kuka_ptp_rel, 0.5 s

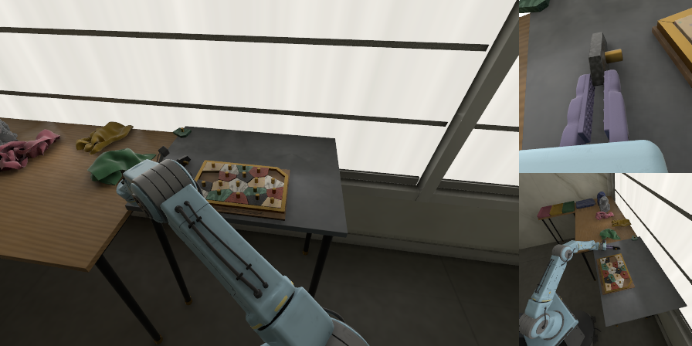R joints -24 64 -7 67 -106 70 -71, 796 89 873, 65 -71 -27, -74 -67 0, 11. Torso joints 449. Base. Head -27 40. Camera 16 146 1447, 68 -35 -64, -45 -89 0

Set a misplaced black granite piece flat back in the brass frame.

PTP_REL {A1 -0.04, A2 -0.85, A3 -0.07, A4 0.15, A5 0.39, A6 -0.04, A7 -0.80}
GRIP(7.0)
